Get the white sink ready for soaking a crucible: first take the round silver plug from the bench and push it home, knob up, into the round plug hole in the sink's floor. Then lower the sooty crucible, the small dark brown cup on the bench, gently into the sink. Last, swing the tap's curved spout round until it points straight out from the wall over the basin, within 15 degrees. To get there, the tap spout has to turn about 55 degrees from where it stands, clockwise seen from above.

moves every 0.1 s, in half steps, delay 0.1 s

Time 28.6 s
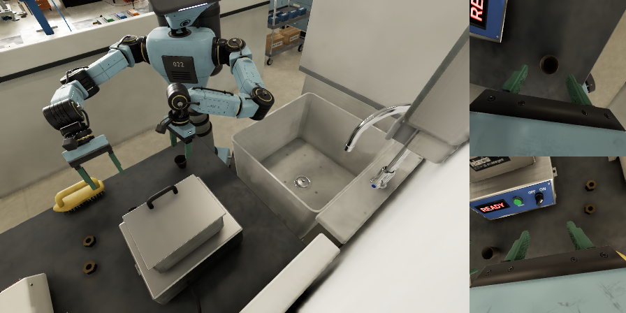C549 R400638348535582455421500438074e352610439 L445652390486598485429501570076e519625424

L496530495
L490546494
L488554493502500501500
L489554491
L492546493
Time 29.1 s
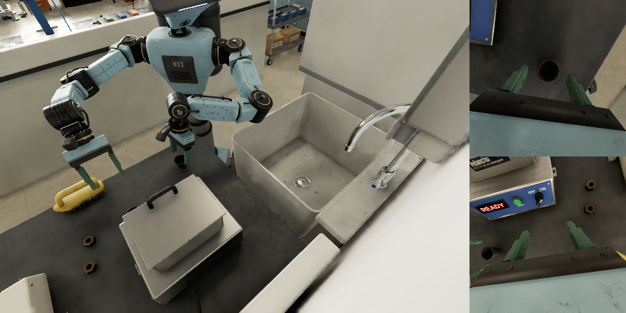C549 R400638348535582455421500438074e352610439 L443661389485598486430500571076e518629424

L494536494
L497528498
L498514499
hold
hold
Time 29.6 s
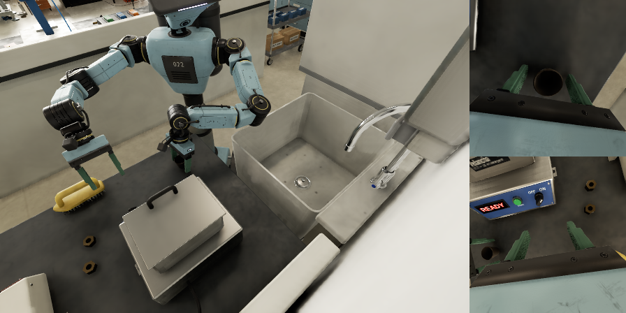C549 R400638348535582455421500438074e352610439 L442670388485598486430500571076e517634425

L500500500500500500464
hold
hold
hold
hold
hold
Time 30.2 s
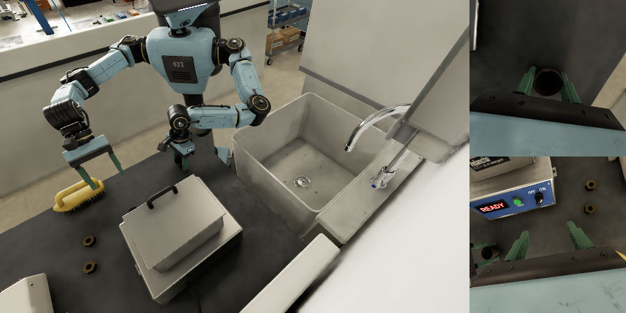C549 R400638348535582455421500438074e352610439 L442670388485598486430500571045e517634425

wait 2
L501480503
L509458505500496500500
L524434510500492500500
R500500500 L543424513500488500500
L573436514500486500500
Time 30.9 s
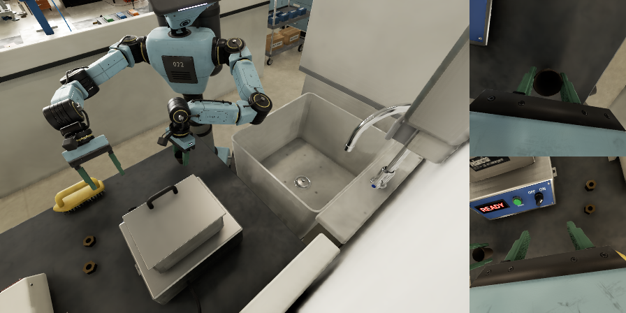C549 R400638348535582455421500438074e352610439 L445662389486598485428500569045e519630425

L597460517503486499500e578478525
L609482519503488499500
L610494522501488498500
L611500523501488498500
L612500521503488499500
